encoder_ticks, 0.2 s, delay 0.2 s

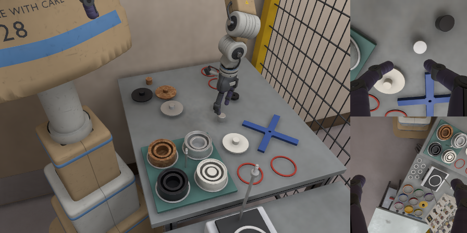R joints 149 -5 -100 83 -84 60 86, 282 -35 586, 0 0 -100, 0 100 0, 126, tips 0 -74 146, 0 74 147. L joints 44 79 -92 106 -46 -19 36, 196 479 94, -1 0 -100, -29 96 0, 45, tips 0 31 146, 0 -31 147. Torso joints 684. Base. Camera 660 -111 740, -57 45 -69, 63 78 -1
3747,1993,915,2992,1091,2735,3024,126,0,-74,146,0,74,147,2551,2952,1001,3254,1530,1831,2454,45,0,31,146,0,-31,147,684,0,0,2048

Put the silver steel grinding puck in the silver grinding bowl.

3747,1993,915,2992,1091,2735,3023,126,0,-74,146,0,74,147,2499,2942,977,3180,1621,1862,2383,46,0,31,146,0,-31,147,684,0,0,2048
